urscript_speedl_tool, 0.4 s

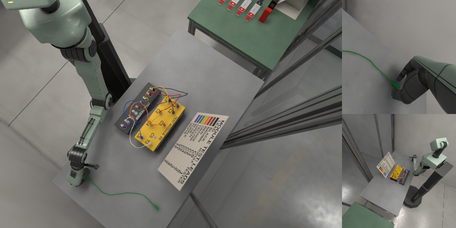R -496 1264 -89, 0 100 0, -51 0 -86, 17, tips 20 31 148, 21 81 150, 8 54 87, -14 48 79. Base. Camera 1289, 0 98 22, 100 0 0

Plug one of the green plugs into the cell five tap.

speedl(in_tool([0.000, 0.000, -0.054, 0.00, 0.00, 0.00]), a=5)
rq_move(219)
set_thumb([0.000, 0.000, 0.000])
set_index([0.000, 0.000, 0.000])
set_middle([0.001, -0.004, 0.002])
set_ring([0.000, -0.002, 0.003])
set_base([0.000, 0.000, 0.000])
